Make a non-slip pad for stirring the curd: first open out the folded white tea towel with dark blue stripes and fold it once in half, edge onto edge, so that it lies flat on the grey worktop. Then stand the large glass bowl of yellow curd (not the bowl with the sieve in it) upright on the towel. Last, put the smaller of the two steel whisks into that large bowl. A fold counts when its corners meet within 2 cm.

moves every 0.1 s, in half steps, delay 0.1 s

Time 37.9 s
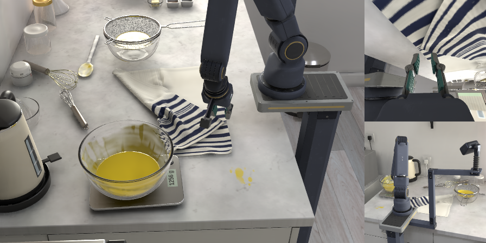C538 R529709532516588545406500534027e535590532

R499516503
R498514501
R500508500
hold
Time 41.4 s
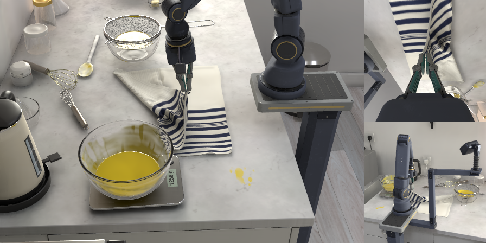C538 R502684530513599506401513493002e551583546

R417492475476476503500
R424498476478476511500
R432504476482476516500
R436510476482476520500
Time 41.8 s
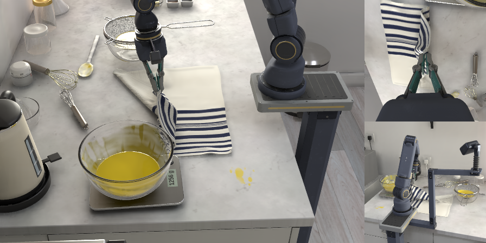C538 R484682525512599490404509473002e538588551

R437516473483476522500
R440520471483476522500
R445526470483476522500
R447528471483476522500
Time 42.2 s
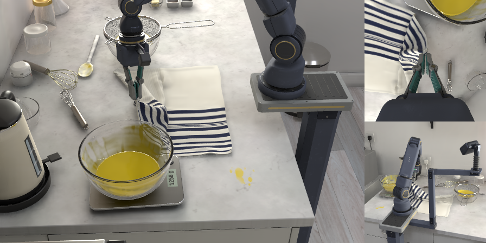C538 R470685519501598479411491456002e530592554

R450532472484476524500
R452536471483476522500
R457540472483476522500
R463542473483476522500
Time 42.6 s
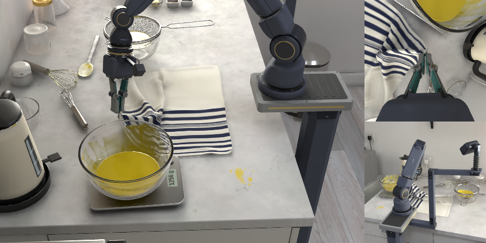C538 R459692512491594466423472443002e522599559

R469542476485478521500
R476540480485480518500
R479540480485482518500
R480542482485480518500
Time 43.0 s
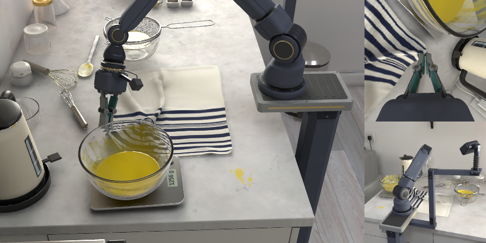C538 R452701507484587453439454435002e513609566

R482542483487480517500
R486538485488484514500
R493522492494492509500
R499506498498498504500
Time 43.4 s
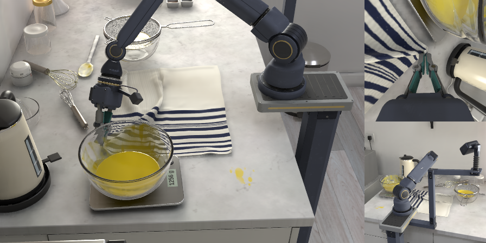C538 R448710503482580443455441433002e507622574

hold
R500500500
hold
R496498498
R487494494
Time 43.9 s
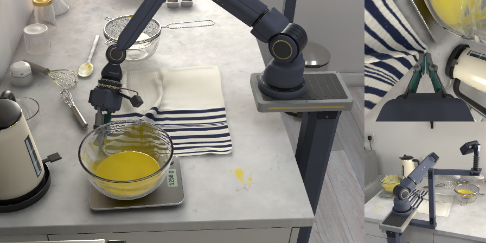C538 R448711503481579442457440433002e507623575

R479494489
R478496487
R478500487
R479506489
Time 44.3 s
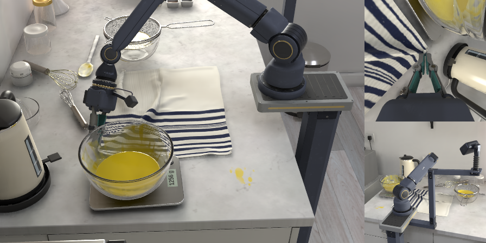C538 R444710501481579442456440433002e505624572

R486508492
R493504497
hold
hold
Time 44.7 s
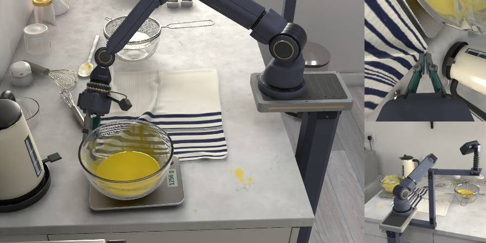C538 R441711499481579442456440433002e503627570

hold
R505488504503506498500
R510474508510516497500
R515460510513524494500
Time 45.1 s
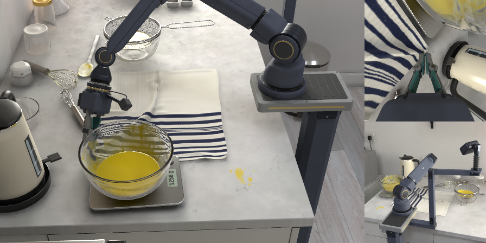C538 R442710500480580443455441433002e504625570

R518452510515528493500
R523450512516530492500
R531450512518532491500
R534452510518532491500
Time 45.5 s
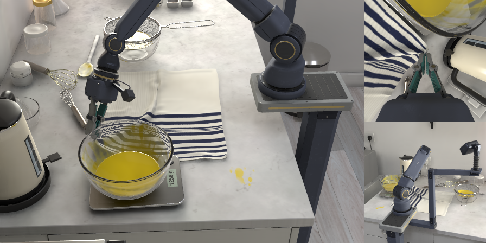C538 R446700502474586456439450438002e512608560

R536454509517532490500
R538456509515532491500
R541458510516530492500
R544464511518530491500
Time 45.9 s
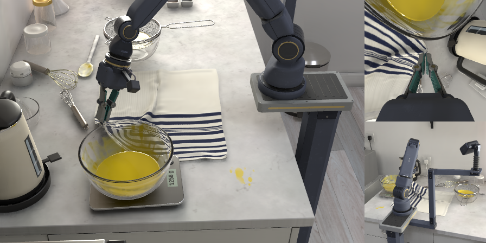C538 R454690504471592474423461450002e525595547

R546468510518532491500
R546470507518532491500
R550474505517532490500
R554478505517532490500
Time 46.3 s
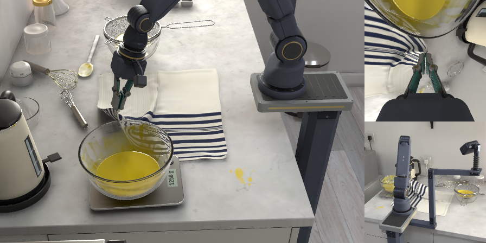C538 R464682506472596493411471466002e537588538

R557480505518532491500
R558484503518530491500
R560490499518530491500
R562494498518532491500
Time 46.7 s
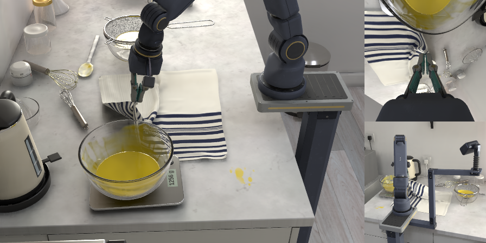C538 R476677507478597511403480485002e544586534

R562498495517532494500
R560502494517532501500
R557506494516530507500
R559510493514530512500
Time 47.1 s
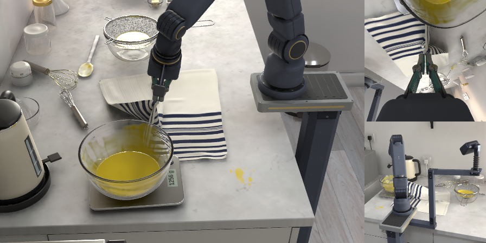C538 R489676506485595528402483507002e548585531

R559512493514530512500
R558518491514532512500
R556522487514532512500
R553524487514530512500
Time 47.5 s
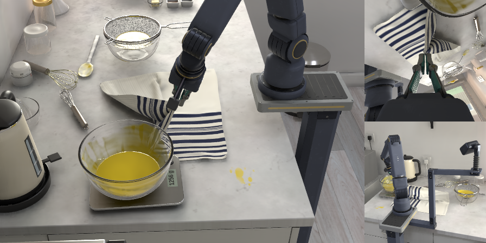C538 R502679505484589542408471526002e550585527

R549528489514530512500
R548532490514532512500
R547532488514532512500
R541534487514530512500
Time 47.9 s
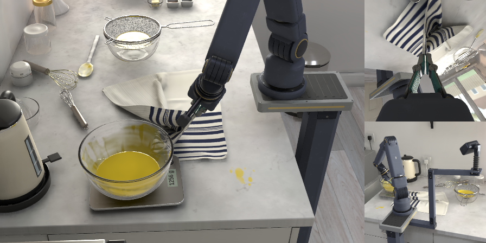C538 R513685502487582556419458542002e548588518

R536536485513528511500
R534538486513528511500
R533538485514530512500
R529536487512528512500
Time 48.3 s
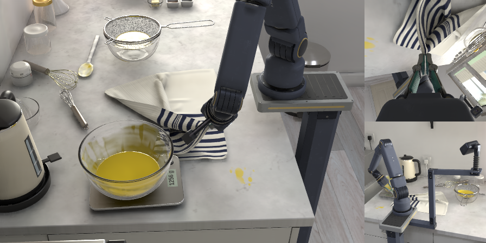C538 R522693499493574567434446553002e544595507

R523530488511522510500
R512518493506512506500e487520482
R503506498
hold
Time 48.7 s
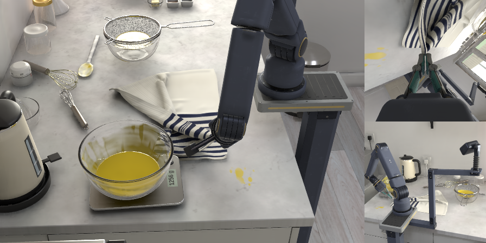C538 R527699497499568573447437557002e542602498

hold
hold
R504506500507508508500
R508514498514516515500e491526473
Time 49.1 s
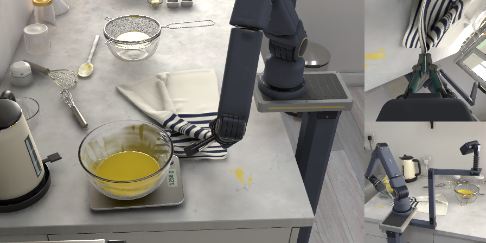C538 R527699497500568573447438558002e541602498

R511518498517518520500e482536471
R511520498517516520500e479538473
R511520498517516520500e479540473
R510520497516518518500
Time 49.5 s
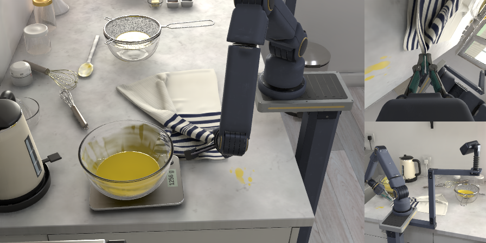C538 R529703496500559581464425555002e538608492

R508520498510512513500
R505520497506506506500e489526486
R504522495e481524493
R505520497e484520496
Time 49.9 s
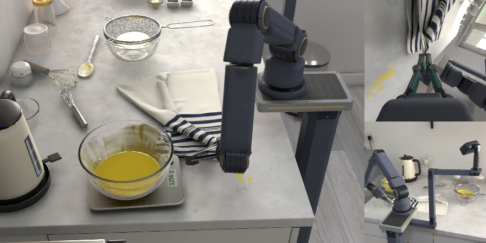C538 R531708496502552586476417551002e536616488

R503512498
hold
R500502500
hold
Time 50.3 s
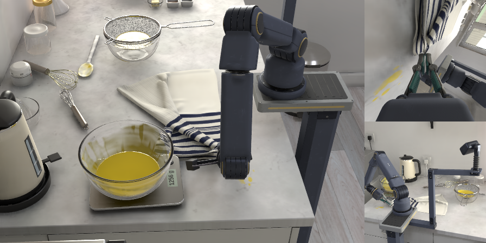C538 R531710495503552585476417551002e533618487

R500500500500500500514
R500500500500500500510
hold
hold
hold
